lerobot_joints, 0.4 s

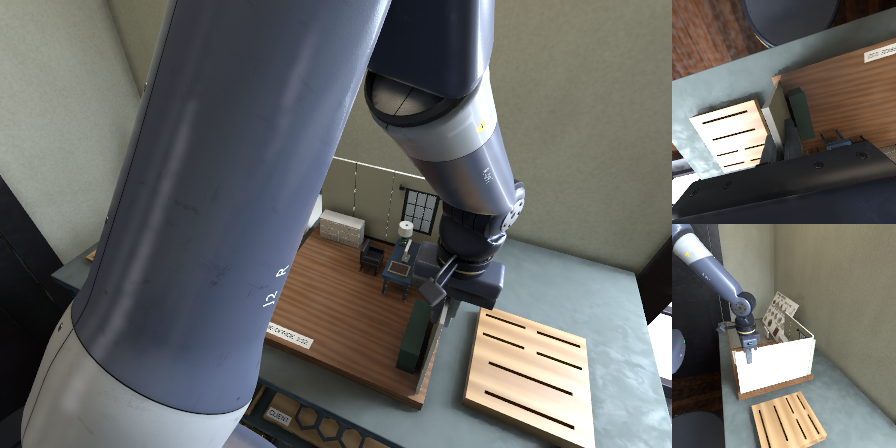R joints 28 39 98 0 42 154, 427 -191 199, 0 0 -100, 3 100 0, 5. Torso joints 595. Base. Camera 62 -156 660, 71 28 -65, 37 -93 1
{"j1.pos": 27.6, "j2.pos": 39.4, "j3.pos": 98.2, "j4.pos": 0.3, "j5.pos": 42.3, "j6.pos": 154.0, "grip.pos": 5, "t1.pos": 595.4, "forward.pos": 0.0, "left.pos": 0.0, "turn_left.pos": 0.0}

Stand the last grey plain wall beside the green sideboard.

{"j1.pos": 27.7, "j2.pos": 39.4, "j3.pos": 98.2, "j4.pos": 0.3, "j5.pos": 42.3, "j6.pos": 154.0, "grip.pos": 22, "t1.pos": 595.4, "forward.pos": 0.0, "left.pos": 0.1, "turn_left.pos": 0.0}
